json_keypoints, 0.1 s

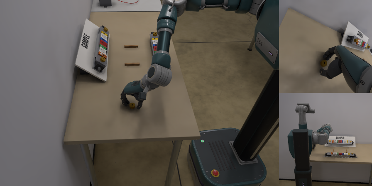R 595 -11 17, 0 0 -100, 82 -57 0, 40, tips 15 19 124, 24 74 125, 6 74 126, -10 41 66, -21 39 60. Base. Camera 670 647 744, -11 -70 -70, -99 14 2
{"arm": {"points": [595.4, -11.5, 136.7, 570.2, 5.6, 16.8, 619.8, -28.5, 16.6], "thumb": [14.6, 18.7, 123.9], "index": [24.3, 73.7, 125.4], "middle": [5.9, 74.1, 125.6], "ring": [-9.8, 40.6, 66.1], "little": [-21.4, 38.8, 59.8]}, "base": [0.0, 0.0, 0.000]}

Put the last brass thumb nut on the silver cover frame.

{"arm": {"points": [595.4, -11.6, 136.6, 571.6, 4.6, 16.7, 618.4, -27.6, 16.5], "thumb": [14.6, 20.7, 124.9], "index": [23.3, 70.7, 125.4], "middle": [5.9, 71.1, 125.6], "ring": [-9.8, 40.6, 66.2], "little": [-21.2, 38.7, 59.8]}}
